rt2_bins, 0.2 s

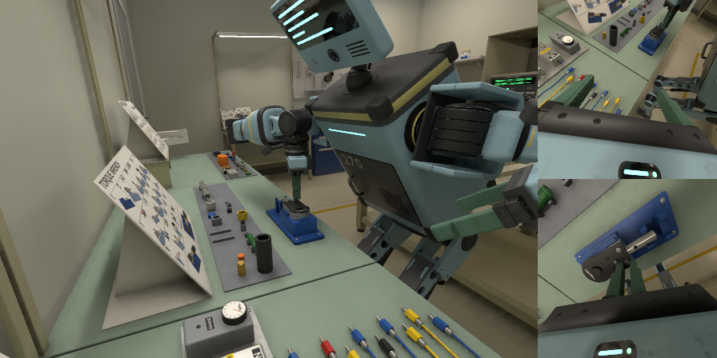R 313 -42 92, 0 -1 -100, -32 -95 1, 11. L 274 406 195, 34 -75 -58, -91 -41 0, 110. Base. Camera 631 651 368, -31 -91 -28, -94 34 -6

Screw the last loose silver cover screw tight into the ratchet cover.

0 128 127 128 129 130 188 230 128 128 128 128 128 128 0 128 128 128
